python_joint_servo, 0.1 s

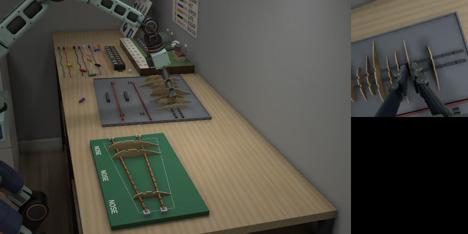R joints -15 43 -10 77 5 41 9, 710 88 913, 34 -1 -94, -5 -100 0, 11. Torso joints 305. Base. Camera 250 -1455 1537, 27 87 -42, 96 -28 3
arm.servo_j([-0.263, 0.759, -0.174, 1.336, 0.080, 0.716, 0.161])
arm.gripper.move(0.011)
torso.move(0.305)
base.move(0.000, 0.000, 0.000)

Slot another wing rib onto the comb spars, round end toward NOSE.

arm.servo_j([-0.259, 0.772, -0.169, 1.349, 0.084, 0.686, 0.159])
